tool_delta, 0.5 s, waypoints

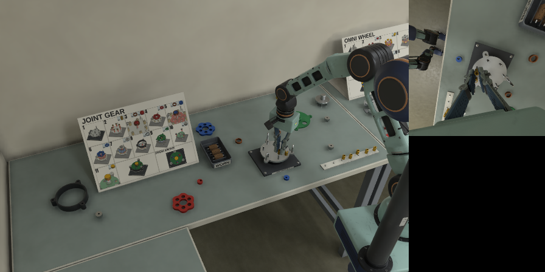R 271 1117 1153, 0 100 1, -80 0 60, 11. Base. Camera 1224, -2 67 74, 100 2 0

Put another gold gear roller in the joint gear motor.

R500500505499500500489
